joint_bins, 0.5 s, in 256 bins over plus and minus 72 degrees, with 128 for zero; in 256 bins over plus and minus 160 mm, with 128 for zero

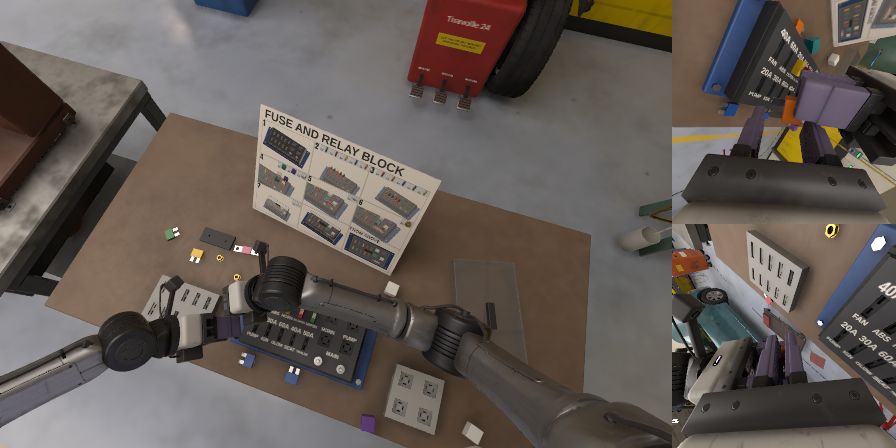R joints 20 3 -60 100 39 -66 63, 333 180 993, 0 71 -71, 0 -71 -71, 8. L joints 44 68 -93 123 87 -27 36, 292 197 986, 0 -71 -71, 0 -71 71, 45. Torso joints 537. Base. Head -11 69. Camera 215 -11 1660, 36 -7 -93, -20 -98 0

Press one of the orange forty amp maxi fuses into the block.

130 129 129 130 123 113 140 0 130 134 127 135 111 120 138 122 128 128 128 128 128 128
